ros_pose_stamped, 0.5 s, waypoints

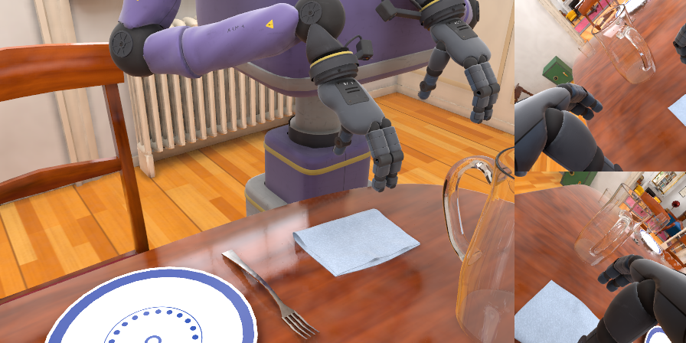R 345 -209 126, -3 0 -100, 99 -10 -3, 83, tips 17 -10 104, 26 92 107, 7 92 107. L 348 -35 177, 0 0 -100, -100 0 0, 83, tips 17 11 104, 26 -92 107, 7 -92 107. Camera 787 -658 452, -74 47 -48, 54 84 -2
right_pose: {position: {x: 0.3453, y: -0.2089, z: 0.1263}, orientation: {x: -0.742, y: -0.670, z: 0.010, w: 0.010}}
right_gripper: {position: 0.0826}
right_thumb: {thumb_x: 0.0167, thumb_y: -0.0105, thumb_z: 0.1043}
right_index: {index_x: 0.0263, index_y: 0.0915, index_z: 0.1067}
right_middle: {middle_x: 0.0072, middle_y: 0.0915, middle_z: 0.1067}
left_pose: {position: {x: 0.3478, y: -0.0347, z: 0.1768}, orientation: {x: 0.707, y: -0.707, z: -0.002, w: 0.000}}
left_gripper: {position: 0.0826}
left_thumb: {thumb_x: 0.0168, thumb_y: 0.0108, thumb_z: 0.1042}
left_index: {index_x: 0.0263, index_y: -0.0918, index_z: 0.1066}
left_middle: {middle_x: 0.0072, middle_y: -0.0918, middle_z: 0.1066}

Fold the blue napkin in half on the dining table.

right_pose: {position: {x: 0.3068, y: -0.2047, z: 0.1519}, orientation: {x: -0.742, y: -0.670, z: 0.003, w: 0.002}}
right_thumb: {thumb_x: 0.0168, thumb_y: -0.0104, thumb_z: 0.1043}
right_index: {index_x: 0.0263, index_y: 0.0922, index_z: 0.1066}
right_middle: {middle_x: 0.0072, middle_y: 0.0915, middle_z: 0.1060}
left_pose: {position: {x: 0.3479, y: -0.0348, z: 0.1770}, orientation: {x: 0.707, y: -0.707, z: -0.001, w: 0.000}}
